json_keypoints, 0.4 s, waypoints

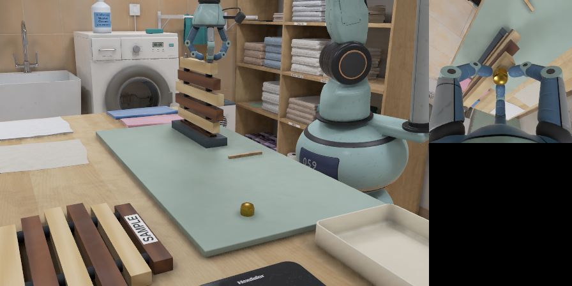R 328 -186 251, 0 0 -100, 100 -1 0, 31, tips 0 -24 133, 20 12 132, -20 12 133. Base. Camera 1039 795 363, -58 -77 -28, -80 60 1
{"arm": {"points": [327.2, -186.0, 370.8, 302.0, -186.1, 250.7, 353.1, -186.6, 250.9], "thumb": [0.0, -23.8, 132.9], "index": [20.2, 12.0, 132.3], "middle": [-20.2, 11.6, 132.5]}, "base": [0.0, 0.0, 0.000]}

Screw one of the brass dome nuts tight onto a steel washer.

{"arm": {"points": [327.2, -186.0, 370.7, 311.6, -205.8, 250.7, 343.7, -166.2, 250.8], "thumb": [0.0, -23.7, 133.0], "index": [20.5, 11.4, 132.2], "middle": [-20.3, 11.6, 132.5]}}
